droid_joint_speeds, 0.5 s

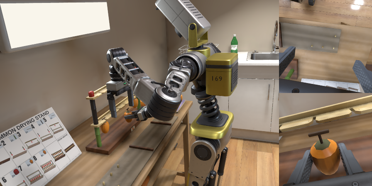R joints 45 18 -98 96 -35 -76 -78, 482 6 897, 96 13 -24, 14 -99 0, 49. L joints 106 107 -78 134 -74 113 -151, 220 401 1131, 0 0 -100, 0 100 0, 110. Torso joints 485. Base. Camera -331 1128 1489, 51 -80 -31, -85 -51 -9

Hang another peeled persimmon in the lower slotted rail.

[0.00, -0.56, 0.08, -0.48, 0.09, -0.05, -0.10, 0.57, 0.00, 0.00, 0.00, 0.00, 0.00, 0.00, 0.00, 0.00, -0.001, 0.000, 0.000, 0.000]
